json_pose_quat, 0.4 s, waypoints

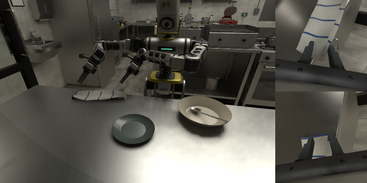R 403 -491 66, 56 -44 -70, -83 -36 -44, 37. L 361 -239 67, 56 -51 -66, -83 -35 -44, 37. Camera 1146 39 453, -85 -20 -48, -22 98 -1
{"right": {"position": [0.403, -0.491, 0.066], "rotation": [0.002, 0.728, -0.566, 0.388], "gripper": 0.037}, "left": {"position": [0.361, -0.239, 0.067], "rotation": [0.025, 0.709, -0.570, 0.414], "gripper": 0.037}}

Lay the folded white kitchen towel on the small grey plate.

{"right": {"position": [0.414, -0.461, 0.078], "rotation": [0.041, 0.810, -0.513, 0.280], "gripper": 0.040}, "left": {"position": [0.365, -0.219, 0.079], "rotation": [0.103, 0.745, -0.564, 0.339], "gripper": 0.040}}
